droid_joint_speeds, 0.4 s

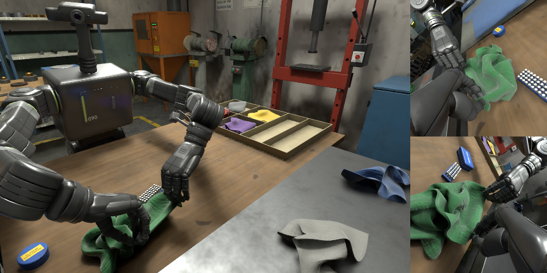R joints 95 24 -60 31 106 -88 -99, 692 -219 878, 28 12 -95, -18 98 8, 0, tips 17 44 122, 20 60 126, 4 57 125, -13 52 122, -28 54 109. L joints 97 2 -71 40 103 -71 -50, 647 -62 880, 1 -7 -100, -12 99 -7, 1, tips 16 -43 122, 20 -59 126, 4 -59 126, -13 -52 122, -28 -54 109. Torso joints 170. Base. Camera 1055 -364 1272, -64 64 -42, 71 70 -2

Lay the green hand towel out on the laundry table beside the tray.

[0.07, 0.19, 0.07, 0.35, -0.05, 0.00, 0.58, 1.00, 0.000, 0.003, 0.000, 0.000, 0.000, 0.000, 0.001, -0.002, 0.000, 0.000, 0.000, 0.000, 0.000, -0.003, 0.000, 0.13, 0.17, -0.05, 0.25, 0.05, 0.08, 0.34, 1.00, 0.000, 0.000, 0.000, 0.000, 0.000, 0.000, 0.001, 0.003, 0.000, 0.000, 0.003, 0.000, 0.000, 0.000, 0.000, 0.001, 0.000, 0.000, 0.000]
